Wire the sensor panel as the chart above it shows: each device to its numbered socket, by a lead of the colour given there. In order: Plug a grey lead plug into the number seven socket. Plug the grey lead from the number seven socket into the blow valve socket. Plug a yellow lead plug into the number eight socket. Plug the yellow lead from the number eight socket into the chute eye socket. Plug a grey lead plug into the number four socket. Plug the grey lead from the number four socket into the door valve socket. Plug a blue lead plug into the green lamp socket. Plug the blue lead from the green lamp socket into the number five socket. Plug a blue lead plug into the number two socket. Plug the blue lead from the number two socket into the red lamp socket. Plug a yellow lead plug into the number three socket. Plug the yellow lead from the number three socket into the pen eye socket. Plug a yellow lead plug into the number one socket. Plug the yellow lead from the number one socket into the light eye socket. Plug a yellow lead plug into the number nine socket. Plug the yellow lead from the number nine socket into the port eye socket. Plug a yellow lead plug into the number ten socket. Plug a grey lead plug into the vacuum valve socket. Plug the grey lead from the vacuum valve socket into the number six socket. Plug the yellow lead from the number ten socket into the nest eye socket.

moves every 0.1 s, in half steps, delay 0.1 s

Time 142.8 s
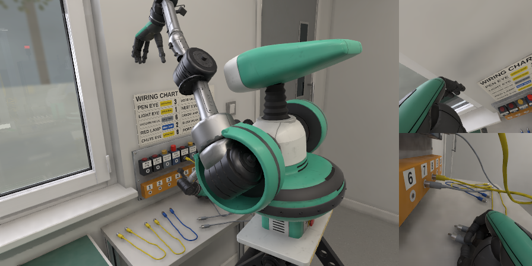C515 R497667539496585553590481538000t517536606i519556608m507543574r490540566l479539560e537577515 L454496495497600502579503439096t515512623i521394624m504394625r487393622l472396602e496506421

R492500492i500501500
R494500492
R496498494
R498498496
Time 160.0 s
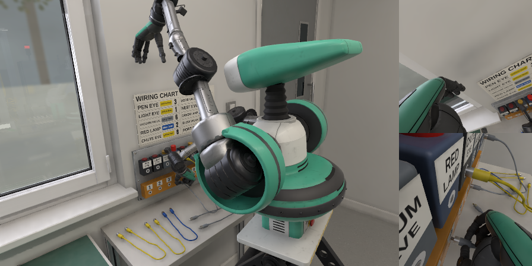C515 R469647535463589526578514561001t517536606i518558607m506545562r489543556l478542551e539563520 L455496495497600502579503439096t515512623i521394624m504394625r487393622l472396602e496506421

R494498506t504521487i505480487
hold
R494500508
hold
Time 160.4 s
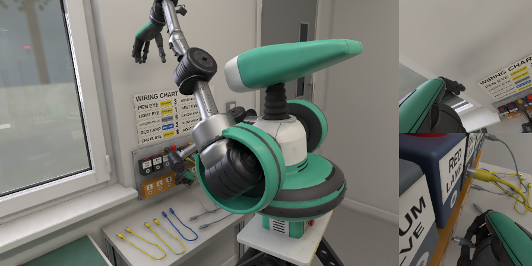C515 R469647535463589526578514561001t517536606i518558607m506545562r489543556l478542551e539563519 L455496495497600502579503439096t515512623i521394624m504394625r487393622l472396602e496506421

R494498508
R491498510
hold
R491498510
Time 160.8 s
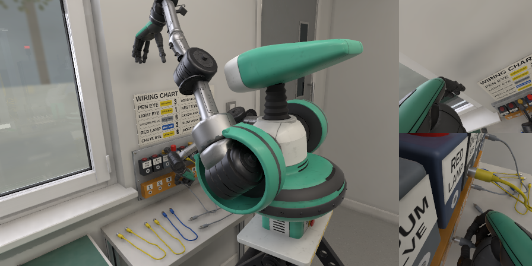C515 R468648536463589526578514561001t517536605i518558607m506545562r489543556l478542551e539563519 L455495495497600502579503439096t515512623i521394624m504394625r487393622l472396602e496506421

R491498512
R489498511
R491498510
hold
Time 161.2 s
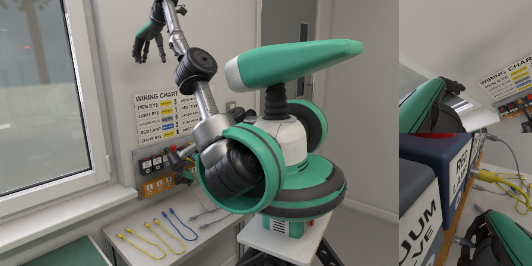C515 R468648536463589526578514561001t517536605i518558607m506545562r489543556l478542551e538564519 L455496495497600502579503439096t515512623i521394624m504394625r487393622l472396602e496506421

R494498508
hold
hold
hold
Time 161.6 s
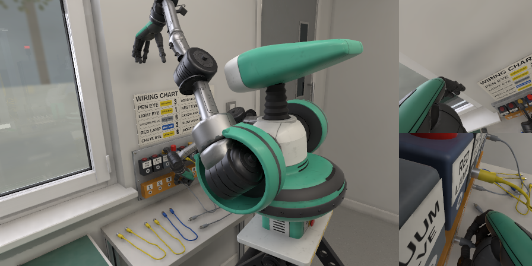C515 R468648536463589526578514561001t517536605i518558607m506545562r489543556l478542551e538564519 L455495495497600502579503439096t515512623i521394624m504394625r487393622l472396602e496506421

hold
R496498506
hold
R498498504
hold
R498498502
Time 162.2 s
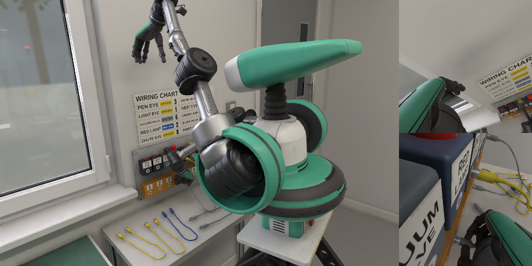C515 R468647536463589526578514561001t517536606i518558607m506545562r489543556l478542551e539563519 L455496495497600502579503439096t515512623i521394624m504394625r487393622l472396602e496506421

R500498502
R500500502
R500500500
hold
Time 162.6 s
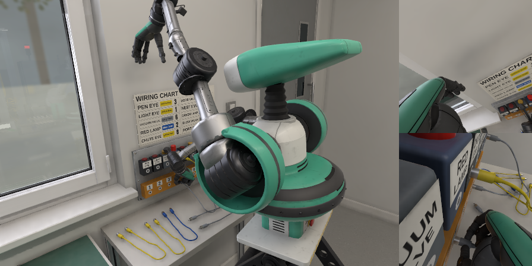C515 R468647536463589526578514561001t517536606i518558607m506545562r489543556l478542551e539563519 L454496495497600502579503439096t515512623i521394624m504394625r487393622l472396602e496506421

R502500500t504519489i504482488
Rt503515492i503485491m500500499r500501499l500500499
Rt503510495i502489494
Rt503512494i502488493
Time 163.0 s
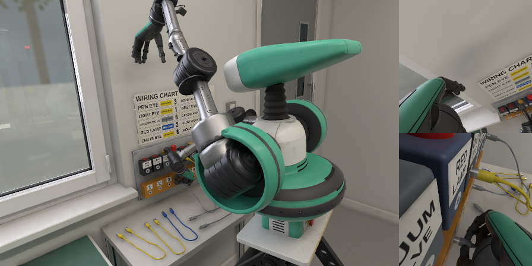C515 R468648536463589526578514562001t518536606i519558607m506545562r489543556l478542551e539563519 L454496495497600502579503439096t515512623i521394624m504394625r487393622l472396602e496506421

R500500500t502510496i502490495
Rt502512494i502489493m500500501l500500501
Rt503515492i503487492
R502500498t502511494i502490494
Rt502510495i502491495
R502498498500500498500t502512494i502489494l501500500
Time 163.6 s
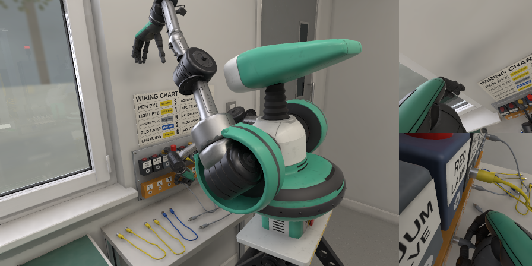C515 R468647536463589526578514562001t519535606i518558607m506545562r490544555l477542551e539563520 L454496495497600502579503439096t515512623i521394624m504394625r487393622l472396602e496506421

Rt502515492i503487492
R502500496t502517490i503485490
Rt503519489i504483489
Rt503521487i504481487
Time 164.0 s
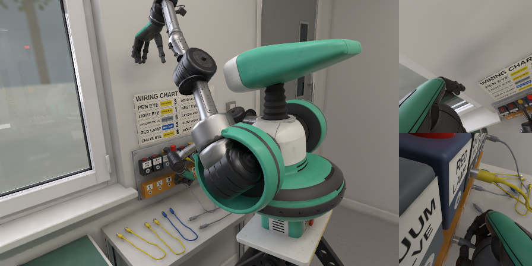C515 R468647536464590526578513562001t519535606i519558607m506545562r490544555l478542551e539563519 L454496495497600502579503439096t515512623i521394624m504394625r487393622l472396602e496506421

Rt503522486i504480486
hold
hold
hold
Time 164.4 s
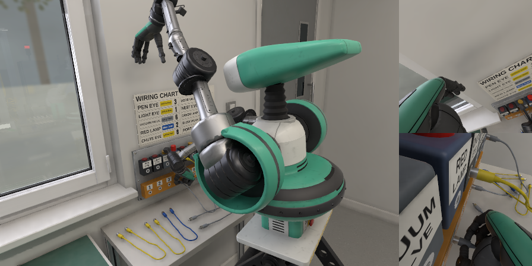C515 R468648536464590526578513562001t519535606i519558607m506545562r490544555l478542551e539563519 L454496495497600502579503439096t515512623i521394624m504394625r487393622l472396602e496506421

hold
hold
hold
hold
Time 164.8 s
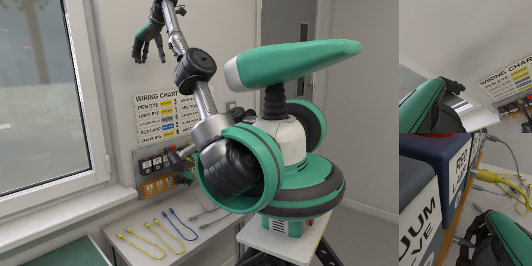C515 R468648536464590526578513562001t519535606i519558607m506545562r490544555l478542551e539563519 L454496495497600502579503439096t515512623i521394624m504394625r487393622l472396602e496506421

hold
hold
R500498500
hold
hold
